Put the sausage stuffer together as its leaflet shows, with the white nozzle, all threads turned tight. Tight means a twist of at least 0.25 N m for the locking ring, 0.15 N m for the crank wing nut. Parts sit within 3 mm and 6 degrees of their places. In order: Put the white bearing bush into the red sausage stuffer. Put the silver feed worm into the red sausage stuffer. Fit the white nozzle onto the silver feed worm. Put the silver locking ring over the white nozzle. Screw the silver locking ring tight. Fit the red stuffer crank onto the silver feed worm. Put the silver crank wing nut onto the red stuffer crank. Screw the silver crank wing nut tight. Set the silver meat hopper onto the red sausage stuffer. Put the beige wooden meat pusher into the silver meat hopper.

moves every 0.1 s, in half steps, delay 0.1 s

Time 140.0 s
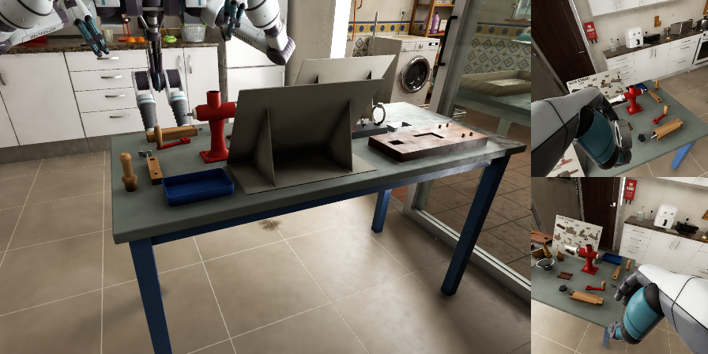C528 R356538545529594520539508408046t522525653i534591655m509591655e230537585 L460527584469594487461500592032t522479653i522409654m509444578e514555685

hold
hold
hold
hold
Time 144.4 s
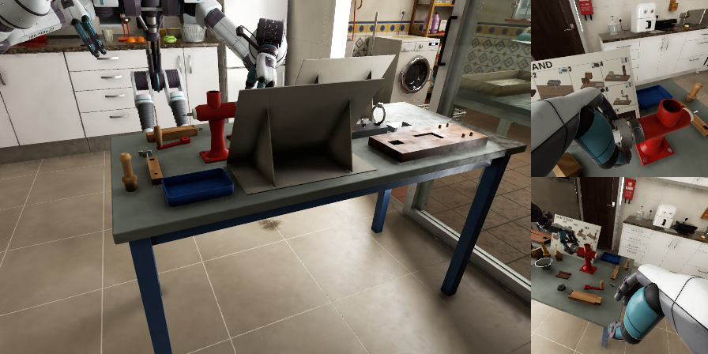C528 R355538545529594520539508408046t522525653i534591655m509591655e229537584 L485574503458590491460490591032t522479653i522409654m509444578e489562640

hold
hold
L493498496
L485498493502500501500
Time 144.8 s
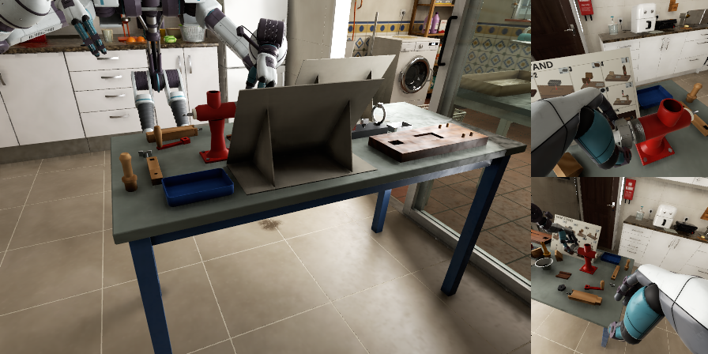C528 R355538545529594520539508408046t522525653i534591655m509591655e229537585 L485574504458590491460491591032t522479653i522409654m509444578e489562641

L485498493
L489498494
L491500495
L493502496
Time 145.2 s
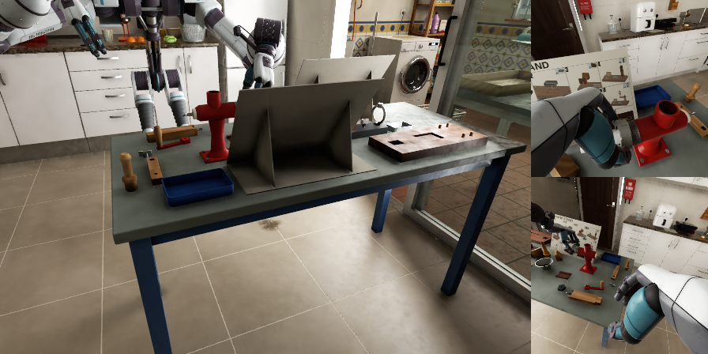C528 R355538545529594520539508408046t522525653i534591655m509591655e229537584 L483574502458590492460490591032t522479653i522409654m509444578e488562639

L496504499497500501500
L497508501497500503500
L497510501497500510500
L500504500493500515500
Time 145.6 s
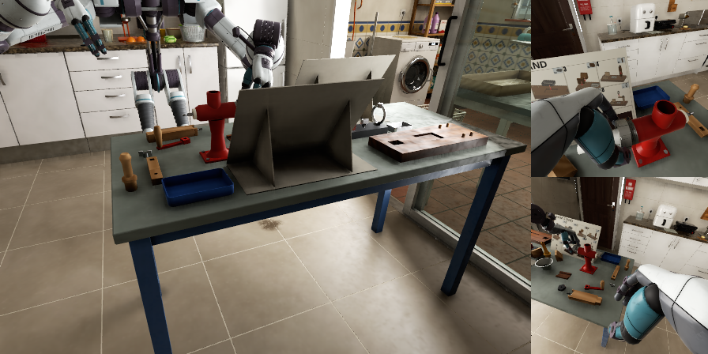C528 R355538545529594520539508408046t522525653i534591655m509591655e229537585 L481575502457590491460490591032t521479653i522409655m509444578e487563639

L502504501493500515500
L500502500494500513500
L498500499497500510500
L496498499497500503500
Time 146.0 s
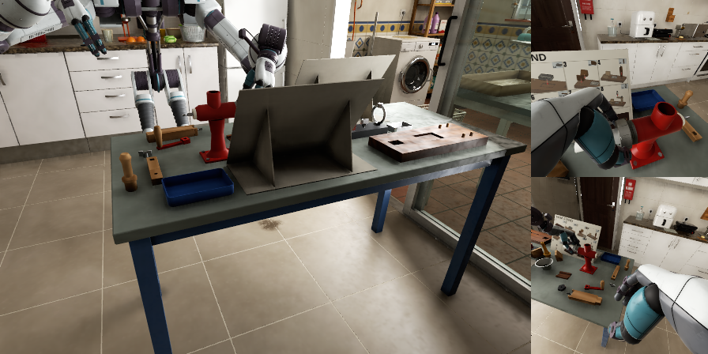C528 R355538545529594520539508408046t522525653i534591655m509591655e229537585 L481576502448584487461490592032t522479653i522410655m509444578e486566641

L494496500485500493500
L493494502473500487500
L492496504467500485500
L492500506464500487500
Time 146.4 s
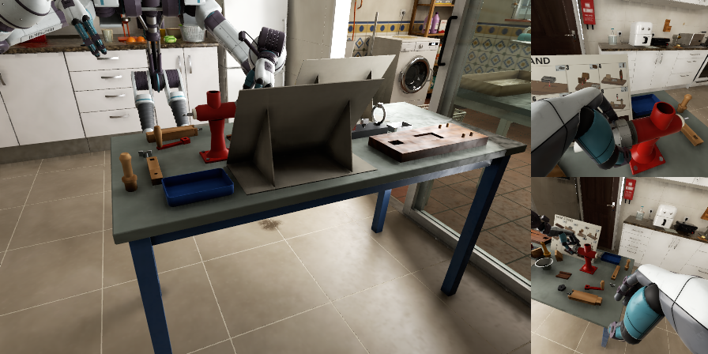C528 R356538545529594520539508408046t522525653i534591655m509591655e229537584 L481575502451584478461501592032t521480653i522410655m509444578e486570645

L492500504464502487500
L494500500465502485500
L494500500465500485500
L493500502466500487500
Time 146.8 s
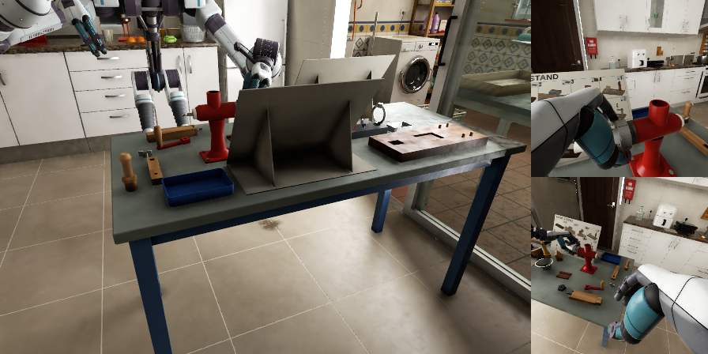C528 R356538545529594520539508408046t522525653i534591655m509591655e229537585 L481575502460581457463528588032t521480653i522410655m509444578e484580655

L494500500477502493500
hold
L494498498498500499500
hold
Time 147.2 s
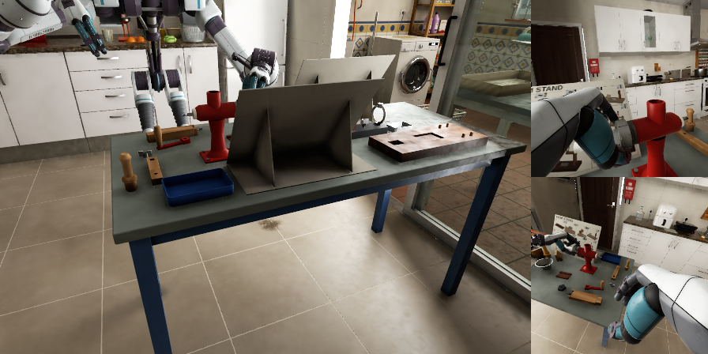C528 R356538545529594520539508408046t522525653i534591655m509591655e229537585 L481575502464575445465544583032t521480653i522410655m509444578e482585661

hold
L504498501
L510498503
L510496503
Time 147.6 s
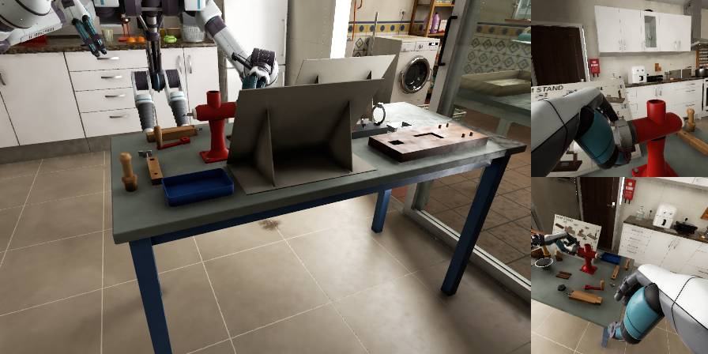C528 R356538545529594520539508408046t522525653i534591655m509591655e229537585 L481575502465576445465544583032t521480653i522410655m509444578e482585661

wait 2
Lt503473495i504524494
Lt501491499i501508499
Lt499500500i499500500
Lt499500500i499499500
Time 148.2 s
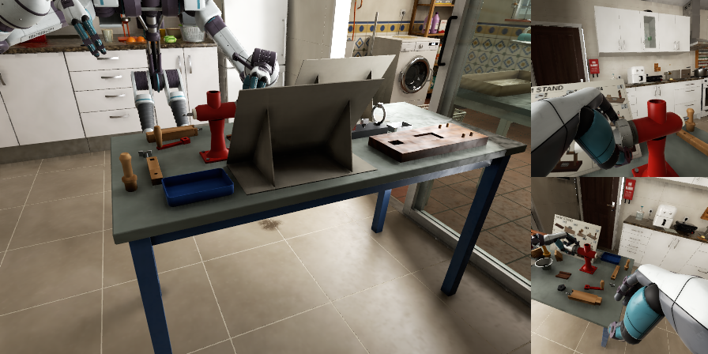C528 R355538545529594520539508408046t522525653i534591655m509591655e229537585 L481575502465575445465544583033t523480654i523410655m509444578e483585662

Lt499500500
Lt499500500i500499500
L502500501t500502500i500498500
Lt499504499i500492499m500501504
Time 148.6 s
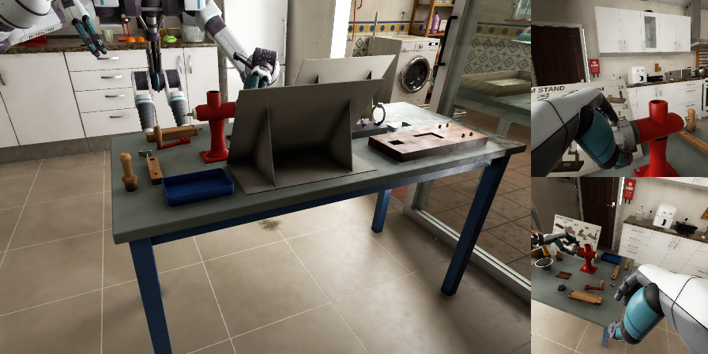C528 R356538545529594520539508408046t522525653i534591655m509591655e229537584 L482575503465575445465544583037t523483654i522408655m509444578e483584662

Lt499507499i500490500m500501507
Lt499508499i500489500m499499508
Lt500508500i500490500m499500508
Lt500508500i500490500m500500507
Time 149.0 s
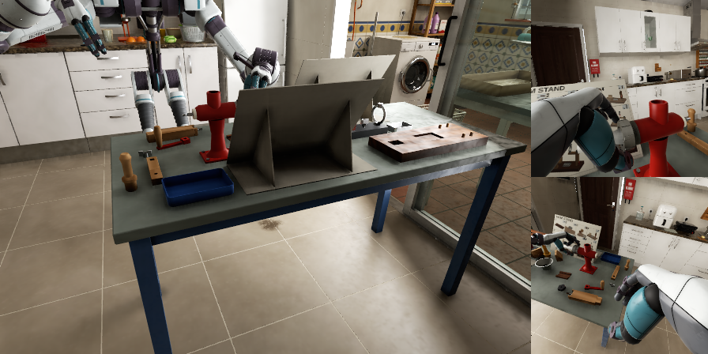C528 R355538545529594520539508408046t522525653i534591655m509591655e229537584 L482575502465575445465544583048t522489653i522398655m509445585e483584662

Lt500505500m500501505
Lm500501503
hold
Lm500500501
L501498503
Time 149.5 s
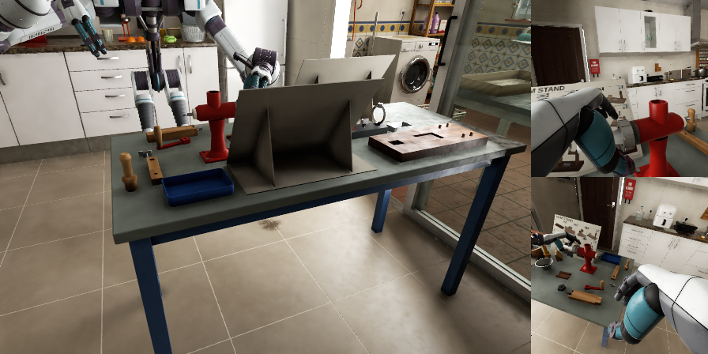C528 R355538545529594520539508408046t522525653i534591655m509591655e229537585 L482575502465576445465544583059t522497653i521388655m508446593e483584662

L507484511
L514470521
L516464528
L518466529
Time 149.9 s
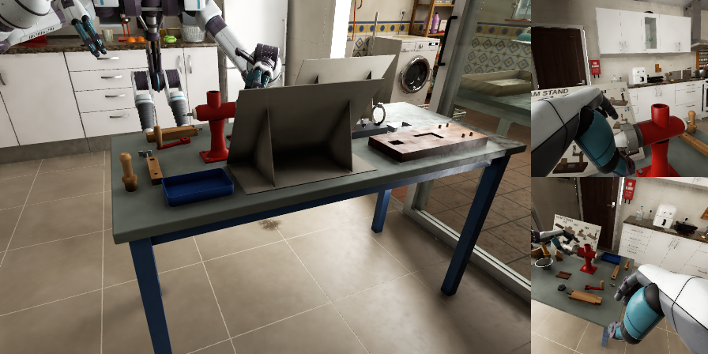C528 R355538545529594520539508408046t522525653i534591655m509591655e229537585 L484571505465575444465544582060t522497653i521388655m508446593e485584663

L516466528
L515466526
L510480516
hold
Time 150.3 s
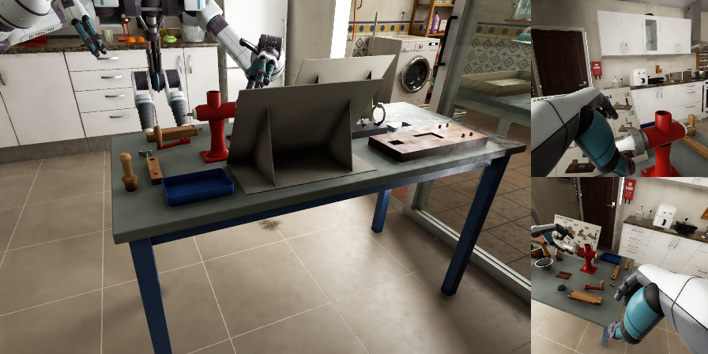C528 R355538545529594520539508408046t522525653i534591655m509591655e229537585 L488563511465575444465544582060t522497653i521388655m508446593e489582667

hold
hold
hold
Lt500501501i501497500m500500505
Lt500507501i505491501m499498525
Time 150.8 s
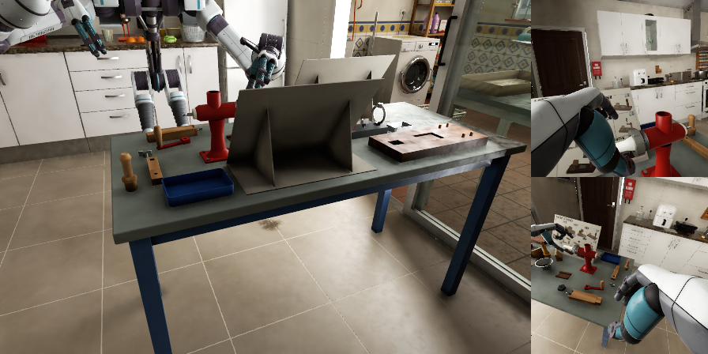C528 R355538545529594520539508408046t522525653i534591655m509591655e229537585 L488563511465576445465544583060t522497653i521388655m508446593e489581667

Lt500513500i507487500m498473550
Lt500514499i508491500m500433554
Lt500510498i508492498m502436535
Lm503453511
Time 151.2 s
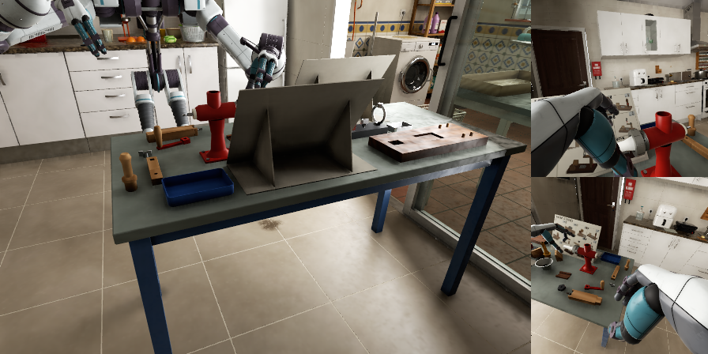C528 R355538545529594520539508408046t522525653i534591655m509591655e229537585 L488563511465576445465544583091t521509653i528375655m506420644e489581667

Lm501479500
hold
L499498497501504498500t500499500i500499499m500502499
L500496487504522489500t500495501i500502499m500509499
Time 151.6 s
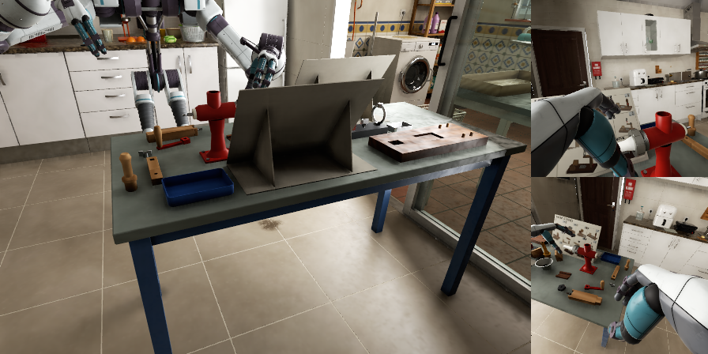C528 R355538545529594520539508408046t522525653i534591655m509591655e229537585 L488563511465575445465544583119t521514652i533375655m509371655e489581667

L501494477507540477500t500492501i500505499m500511500
L503490470508550473500t500490501i501507499m500511500
L500492468509554471500t500490500i501508499m500511500
L496490472509554471500t500489500i500509500m500511500
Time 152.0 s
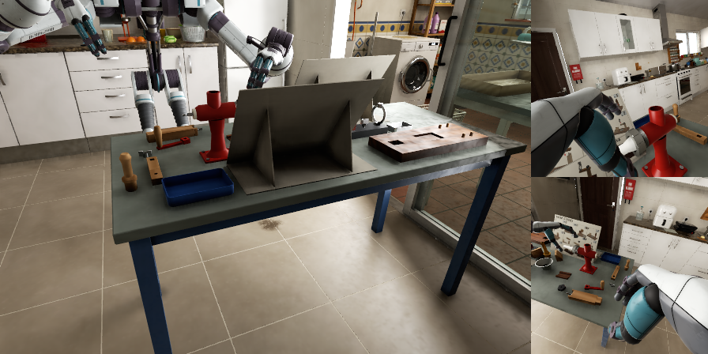C528 R356538545529594520539508408046t522525653i534591655m509591655e229537584 L487563508464583457493543590103t522506653i533381655m509383654e495570660

L494488473508552473500t500489500i500510500m500511500
L495490471508552473500t500489500i500511500m500511500
L495492471509552471500t500489500i500511500m500511500
L495492471509552471500t500489500i500511500m500511500
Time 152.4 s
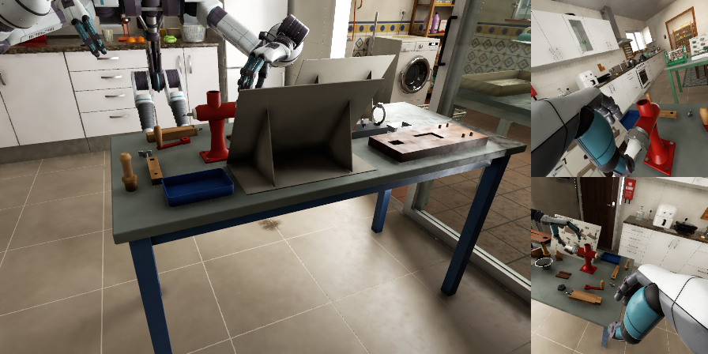C528 R355538545528594520539508408046t522525653i534591655m509591655e229537584 L487562502469592476537535586077t522492653i534394655m509397654e495555641

L495490471509550471500t500489500i500511500m500511500
L495490471510550469500t500490500i500511500m500511500
L496492473510548469500t500490500i500511500m500511500
L496494480507538477500t500491500i500511500m500511500
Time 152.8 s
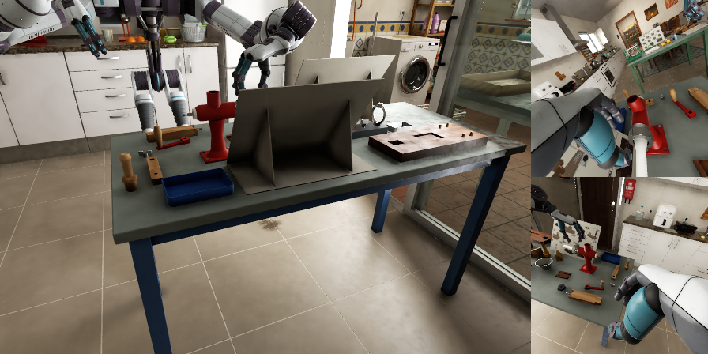C528 R356538545528594520539508408046t522525653i534591655m509591655e229537584 L486561497482598491573519566050t522479653i534407655m509410654e486534620

L496496486505528483500t500490500i500511500m500511500
L500500487505522485500t500490500i500511500m500505500
L499496491504516487500t500490500i500506500m500504500
L495504496502508492500t500498499i500502499m500502499e443434461
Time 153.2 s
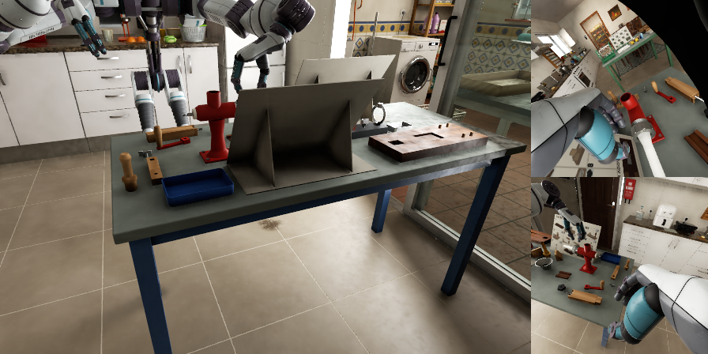C528 R356538545528594520539508408046t522525653i534591655m509591655e229537584 L486560494494600498588506547025t522468653i534421655m509423654e472513605

L498540499t501488497i499507498m500508498e476488484
L494566500t500499500i500501500m500501500e499532497
L499556508503500499500t499498501m500499501e533572523
L494506511t499503501i500498501m500498501e554576542
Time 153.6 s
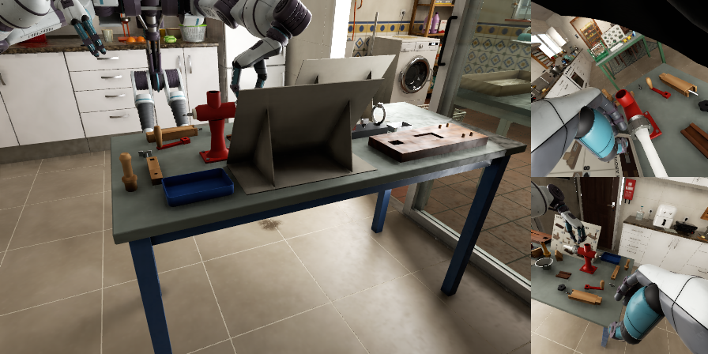C528 R355538545529594520539508408046t522525653i534591655m509591655e229536585 L485567494497600499590503543010t522458652i533428653m509428653e466509601

L490490524t501491497i500501500m500504498e560570550
L483488541t500499500i502495502m500499500e562574557
L474494555
L474508563i503493502
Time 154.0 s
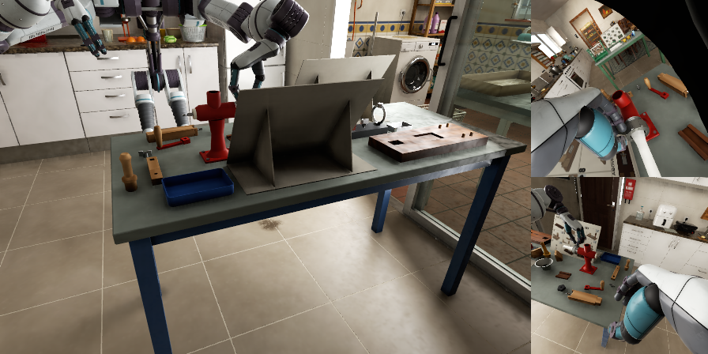C528 R355538545529594520539508408046t522525653i534591655m509591655e229537585 L483565497498600499590502543006t522456651i532430653m509428653e477523610

L474514563i502492502
L476524555502500501500i501497501
L483536541i499501500
L493510523m501497502
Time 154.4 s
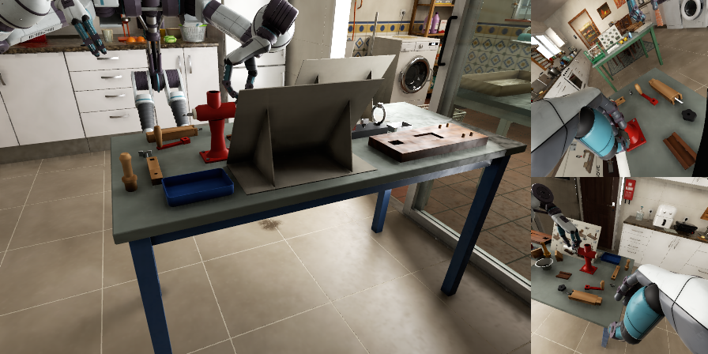C528 R355538545529594520539508408046t522525653i534591655m509591655e229537585 L477565510499600498590502543015t521460653i535422655m509427653e488538624

L501462504
L506448487m500499501
L509476478
L513498473m500501500
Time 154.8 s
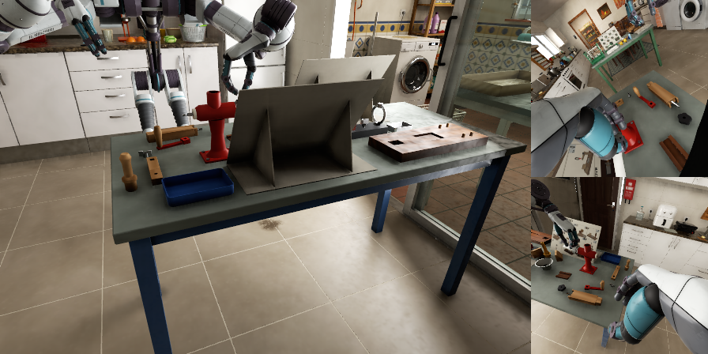C528 R356538545529594520539508408046t522525653i534591655m509591655e229537584 L477561512498600499590502543015t521460653i534424655m509424655e489538625

L516504469
L518504470
L513504471
L515500471
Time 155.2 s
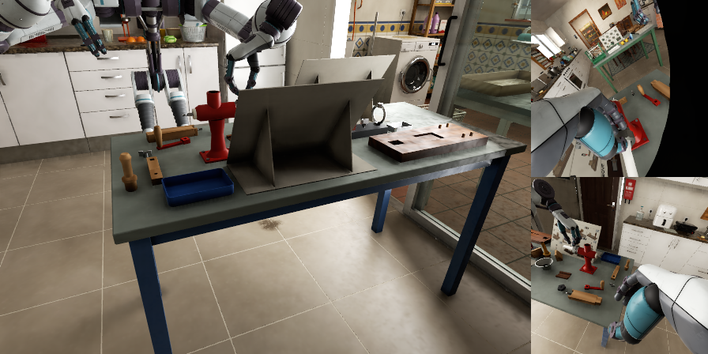C528 R355538545529594520539508408046t522525653i534591655m509591655e229537584 L480561505497600500590502543015t521460653i534424655m509425655e485532618

L513500471
L516502469
L516504469
L517502467
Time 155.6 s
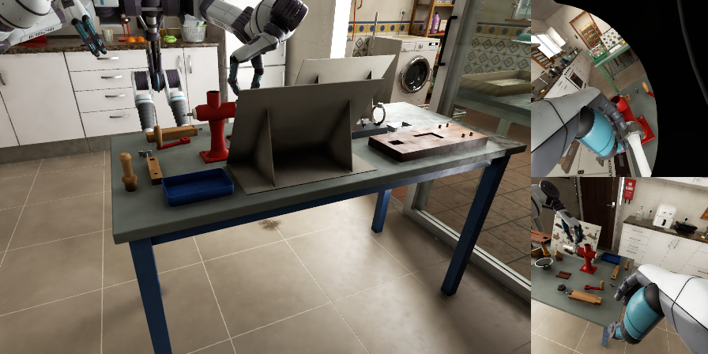C528 R355538545529594520539508408046t522525653i534591655m509591655e229537584 L484562499497600500590503543015t521460653i534424655m509425655e478523611

L513510473
L502538486
L497556497
L496530507
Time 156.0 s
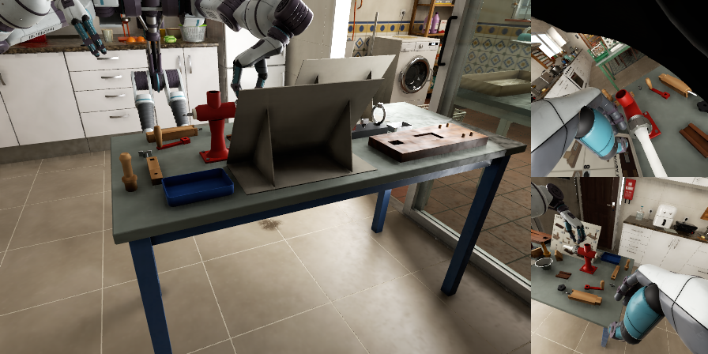C528 R355538545529594520539508408046t522525653i534591655m509591655e229537584 L486565494497600500590503543015t521460653i534424655m509425655e468510602

L493498521
L488490538i502496501e567576559
L478494556i502496501
L473508567i503496501
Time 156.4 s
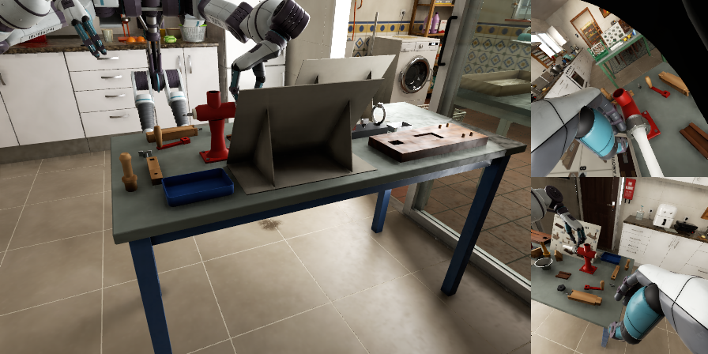C528 R356538544529594521539508408046t522525653i534591655m509591655e229537585 L484565495498600498590502544014t521460653i532427654m509425655e476522609

L473520567
L476526555
L481538546i500501500
L488524530m500497502
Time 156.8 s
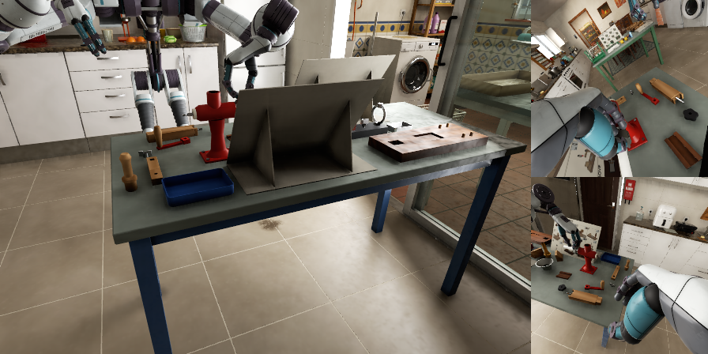C528 R355537545529594520539508408046t522525653i534591655m509591655e229537585 L478565509499600498590502543014t521460653i535423655m509427653e488538623

L499476510i499502500
L504442495
L507458485
L509490478m500501500
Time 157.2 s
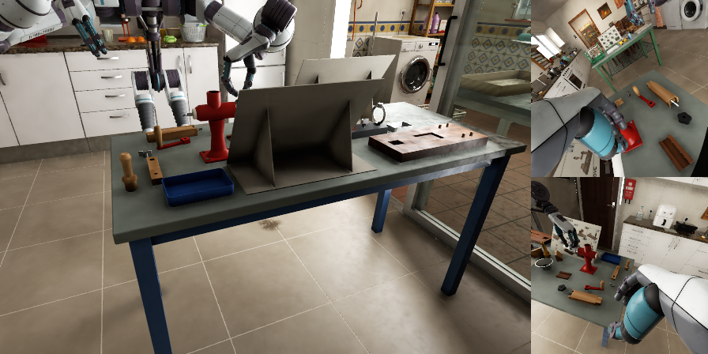C528 R356538545529594520539508408046t522525653i534591655m509591655e229537584 L477562512498600499590502543015t521460653i534425655m509424655e490538625

L513500473
L515502471
L513502473
L510500474
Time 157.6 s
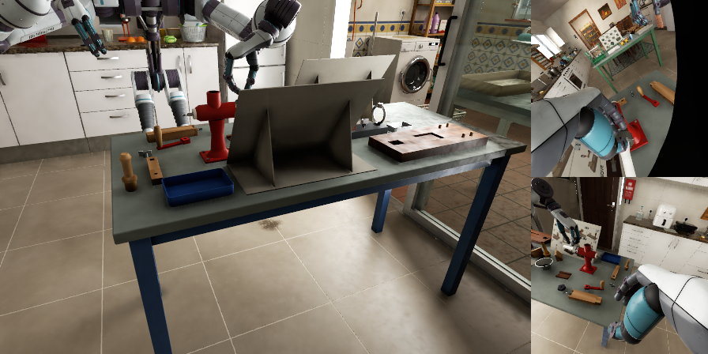C528 R355538545529594520539508408046t522525653i534591655m509591655e229537585 L480560507498600500590502543014t521460653i534425655m509425655e486533620

L512498475
L512498475
L513500473
L513500473
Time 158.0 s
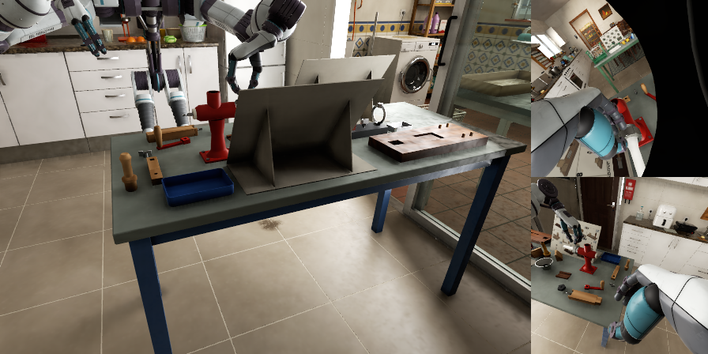C528 R355538545529594520539508408046t522525653i534591655m509591655e229537585 L482560501497600500590502543014t521460653i534425655m509425655e481526613

L513500473
L513498471
L510504474
L502534486
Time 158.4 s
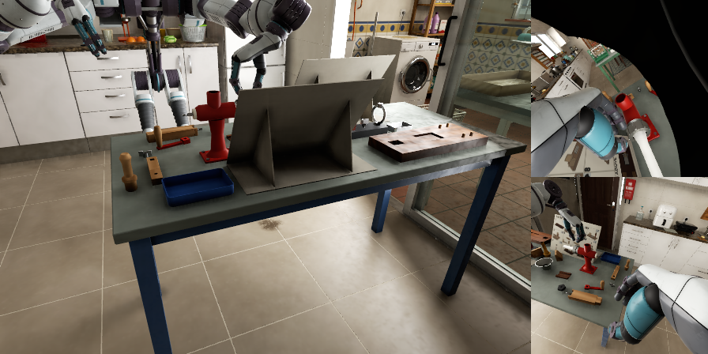C528 R356538545528594520539508408046t522525653i534591655m509591655e229537585 L485561495497600500590503543014t521460653i534425655m509425655e472514605

L499562497
L500548506
L497506516
L493492527i501497501
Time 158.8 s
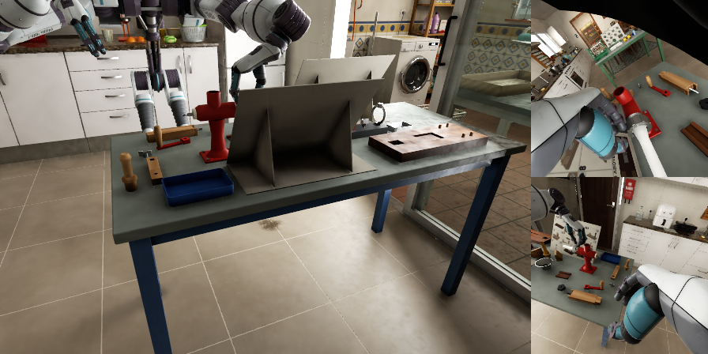C528 R355538545529594520539508408046t522525653i534591655m509591655e229537585 L485568493498600499590502543013t521460653i532427654m509425655e468513602

L484490543e564572558
L475498559i502498500
L473510567i503497501
L474516563
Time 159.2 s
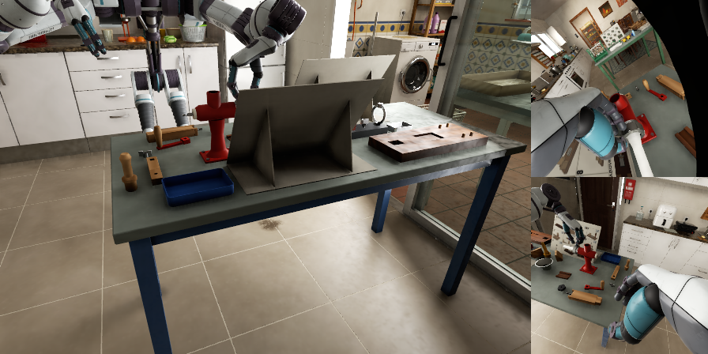C528 R355538545529594520539508408046t522525653i534591655m509591655e229537585 L482564501499600499590502544014t521460653i533426654m509425655e481528614

L477524552i501499500
L481536540i499501499m500498501
L491510520i499501500m500497502
L502456501i499501500
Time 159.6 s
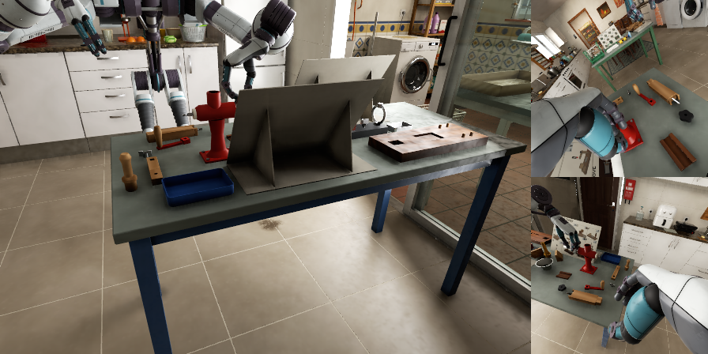C528 R355537545529594520539508408046t522525653i534591655m509591655e229537585 L476567512499600498590502543014t521460653i535424654m509427653e489541626

L509436484
L512466476m500501500
L514494469
L517500466
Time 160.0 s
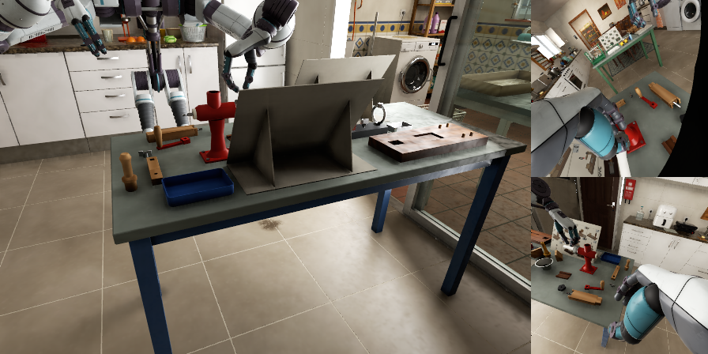C528 R355537545529594520539508408046t522525653i534591655m509591655e229537584 L478559510498600499590502543015t521460653i534425655m509424655e488535622

L517500466
L517500466
L517498467
L517498467
